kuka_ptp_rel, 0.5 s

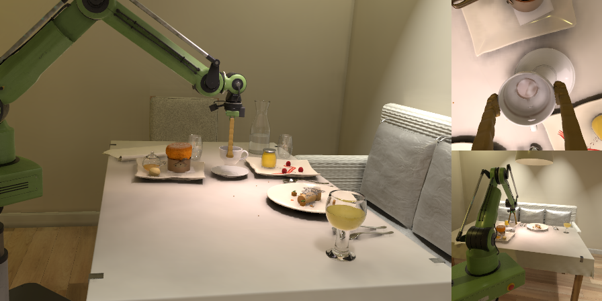R joints 42 44 122 0 89 16, 669 -558 106, 0 0 -100, 85 53 0, 91. Torso joints 180. Camera -790 -1472 499, 82 53 -22, 55 -83 6

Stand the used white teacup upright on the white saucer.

PTP_REL {A1 -2.08, A2 1.19, A3 0.26, A4 -0.01, A5 -0.02, A6 2.08}
GRIP(79.0)
